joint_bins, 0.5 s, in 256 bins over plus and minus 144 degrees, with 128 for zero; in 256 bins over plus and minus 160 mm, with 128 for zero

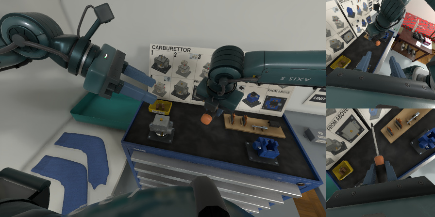R joints 104 22 -101 108 -102 86 111, 469 -62 149, 37 -12 -92, -42 -91 -5, 27. L joints 101 77 -80 138 -65 46 -10, 346 113 287, 28 -78 -56, -94 -34 -1, 52. Torso joints 501. Base. Head 15 44. Camera 109 21 473, 69 18 -70, 25 -97 0

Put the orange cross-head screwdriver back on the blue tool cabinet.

121 126 120 129 114 122 129 0 128 128 128 128 128 128 128 121 127 128 128 128 128 128
